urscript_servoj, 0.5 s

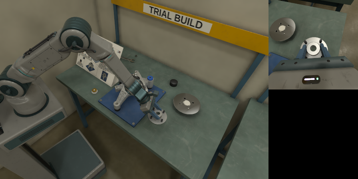R joints 40 51 3 101 -125 18 -39, 548 -439 127, 34 -55 -76, -85 -52 -1, 48. Torso joints 605. Base. Camera 95 -734 882, 46 50 -73, 74 -67 1
servoj([0.6961, 0.8865, 0.0548, 1.7590, -2.1819, 0.3196, -0.6757])
rq_move(144)
set_torso([0.605])
set_base([0.000, 0.000, 0.0000])

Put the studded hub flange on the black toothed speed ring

servoj([0.4321, 0.6441, -0.2212, 1.8476, -2.0354, -0.0852, -0.9057])
rq_move(168)
set_base([0.000, 0.000, 0.0001])
